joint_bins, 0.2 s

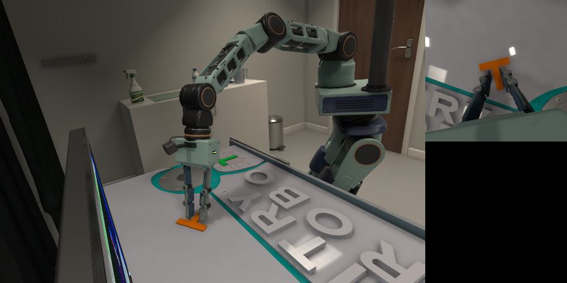R joints -46 73 27 48 -26 48 -11, 415 636 24, 6 26 -96, 98 -21 0, 28. Torso joints 380. Camera 176 1119 398, 32 -88 -34, -95 -30 -12

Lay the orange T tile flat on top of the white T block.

128 128 128 129 128 127 129 36 128
